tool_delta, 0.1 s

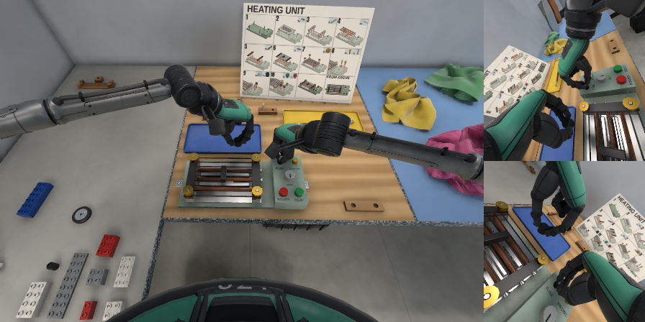R 109 488 354, 0 100 0, -33 0 94, 1, tips 15 37 124, 23 54 125, 6 53 124, -10 41 61, -21 40 55. L -10 447 379, 0 100 0, -87 0 -49, 14, tips 14 -31 124, 24 -60 125, 6 -60 125, -10 -43 56, -22 -41 51. Base. Head 0 52. Camera 1364, 0 82 57, 100 0 0

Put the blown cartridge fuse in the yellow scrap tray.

R500500483500500500499t501507498i499496499m500498499r500501498l500501499 L500500500500500500486t500488496i499505498m500506498r500501500l500500500 B500500500
